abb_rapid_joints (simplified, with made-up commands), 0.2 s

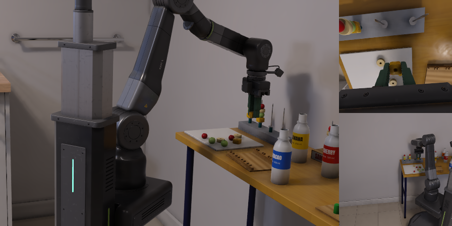R joints 29 29 80 0 71 12, 455 -294 929, 0 0 -100, -65 -76 0, 24. Torso joints 337. Base. Camera -1405 -838 1352, 88 41 -22, 43 -90 4
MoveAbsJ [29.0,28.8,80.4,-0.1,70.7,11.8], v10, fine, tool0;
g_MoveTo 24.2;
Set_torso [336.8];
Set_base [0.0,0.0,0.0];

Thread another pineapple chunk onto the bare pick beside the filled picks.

MoveAbsJ [29.0,30.3,71.8,0.0,77.8,11.3], v300, fine, tool0;
g_MoveTo 18.5;
Set_base [0.1,0.0,0.0];
